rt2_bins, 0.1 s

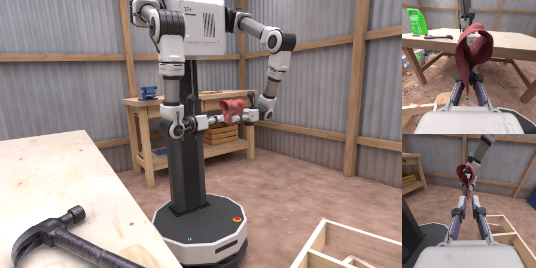R 371 -84 885, -17 98 0, 98 17 13, 13. L 353 1 871, 18 -98 -1, -98 -18 0, 2. Camera 1146 -615 1035, -84 49 -22, 51 86 -6

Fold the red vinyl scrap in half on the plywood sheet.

0 127 130 124 128 130 128 221 128 128 128 128 128 128 254
